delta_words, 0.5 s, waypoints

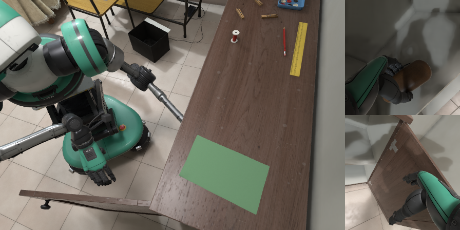R -309 753 205, 0 100 0, 42 0 -91, 96, tips 15 -12 123, 21 106 124, 4 106 125, -13 107 122, -28 104 102. L 85 983 296, 0 100 0, -83 1 56, 59, tips 16 -8 124, 21 -85 125, 4 -80 125, -13 -80 122, -27 -81 109. Camera 1454, -7 88 48, 100 8 0

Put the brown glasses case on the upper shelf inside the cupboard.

R right 0 L left 1 down 19 away 1 tipaway 0 close 15t500488499i500504500m500504499r500502500l500500500
